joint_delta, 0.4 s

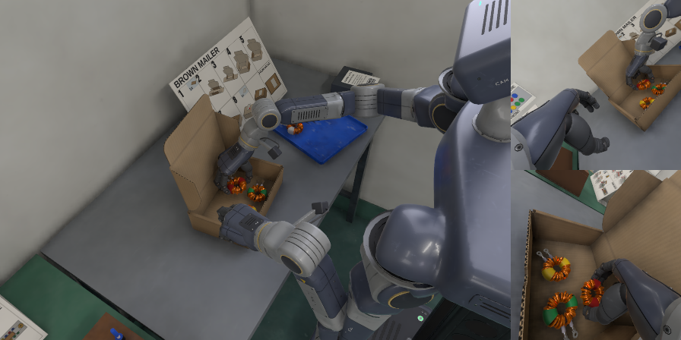R joints 24 61 -74 75 66 -60 -14, 559 -7 42, 0 0 -100, 54 84 0, 51, tips 15 12 124, 24 77 125, 6 78 125, -10 43 56, -22 42 51. L joints 34 17 -19 144 27 -102 -5, 396 199 197, 33 -7 -94, -92 20 -34, 60, tips 15 -9 124, 24 -84 125, 6 -85 125, -10 -41 66, -21 -39 60. Torso joints 559. Base. Camera 100 550 922, 38 -54 -75, -86 -51 -6

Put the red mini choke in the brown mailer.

R501478492486489521484485t501523496i499489498m500488497r500500500l500500500 L500498500500499502498499t500500500l500500500 B500500500
